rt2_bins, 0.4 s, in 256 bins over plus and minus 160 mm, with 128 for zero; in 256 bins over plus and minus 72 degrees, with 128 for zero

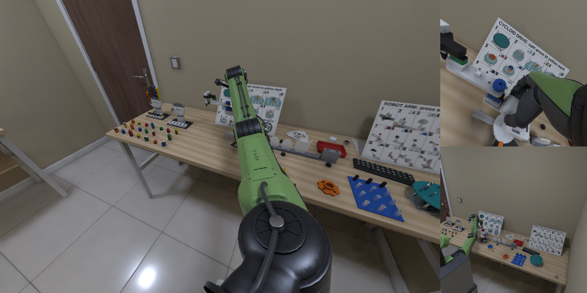R 461 -744 196, 2 2 -100, 14 -99 -2, 39, tips 15 18 124, 24 73 125, 7 73 125, -10 43 56. Base. Head -55 38. Camera 100 -71 535, 45 -65 -62, -82 -57 0

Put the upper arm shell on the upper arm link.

0 128 127 123 128 128 128 189 128 128 128 128 128 128 128 128 128 128 128 128 128 128 128 128 128
